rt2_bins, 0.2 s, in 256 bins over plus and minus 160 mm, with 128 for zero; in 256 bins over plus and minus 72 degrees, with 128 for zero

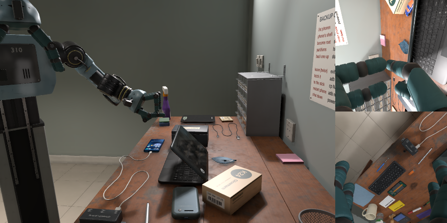R 551 18 409, 0 0 -100, 0 100 0, 112, tips 19 -66 131, 19 66 131, -19 66 131, -19 -66 131. L 442 430 216, 61 61 -50, -36 -35 -86, 0, tips 1 -1 133, 19 -13 105, -19 -13 106, -19 13 106. Camera 1145 -33 416, -80 56 -22, 58 81 -4

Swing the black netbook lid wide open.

0 128 128 128 128 128 128 0 128 128 128 128 128 128 128 128 128 128 128 128 128 128 127 128 128 128 255 128 128 128 128 128 128 128 128 128 128 128 128
